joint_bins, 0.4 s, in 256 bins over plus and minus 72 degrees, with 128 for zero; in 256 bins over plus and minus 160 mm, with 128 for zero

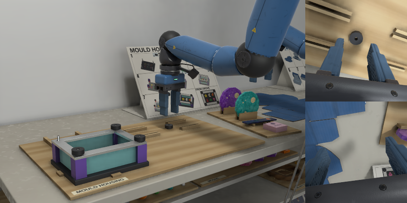R joints 8 11 103 0 -114 -8, 486 -272 141, 0 0 -100, 0 100 0, 94. L joints -1 12 90 0 -101 6, 509 209 72, 0 0 -100, -8 100 0, 41. Torso joints 793. Base. Camera -318 960 345, 76 -62 -21, -63 -77 1

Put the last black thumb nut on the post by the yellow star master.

128 128 128 128 128 128 255 128 128 115 128 141 128 112 128 128 128 128
